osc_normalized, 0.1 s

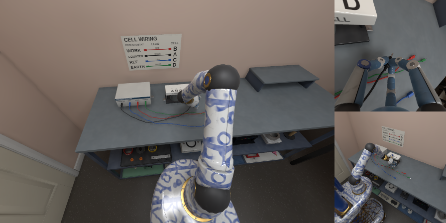R 619 -135 81, 47 -54 -70, -66 -74 13, 3, tips 0 -12 146, 3 2 142, -10 9 146. Base. Camera 17 143 726, 64 -7 -77, -11 -99 0

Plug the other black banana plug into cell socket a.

[0.026, 0.031, 0.060, 0.145, -0.043, -0.052, 1.00, 0.000, 0.000, 0.000, 0.000, 0.000, 0.000, 0.000, 0.000, 0.000, 0.000, 0.000, 0.000]
